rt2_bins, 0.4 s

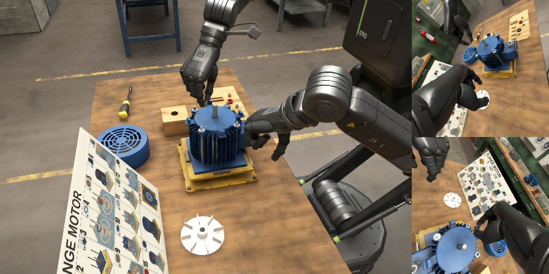R 594 92 266, -1 0 -100, 72 69 -1, 2, tips 15 34 124, 16 57 126, 7 45 63, -10 43 56, -22 42 51. L 495 283 243, 0 0 -100, -57 82 0, 22, tips 15 -21 124, 15 -72 125, 6 -44 74, -10 -40 66, -21 -39 59. Base. Camera 720 756 702, -15 -76 -64, -98 20 -1

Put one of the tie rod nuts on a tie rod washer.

0 135 139 95 128 127 131 255 128 128 128 128 128 128 128 128 128 128 128 128 128 128 128 128 128 128 128 128 128 197 128 128 128 128 128 128 128 128 128 128 128 128 128 128 128 128 128 128
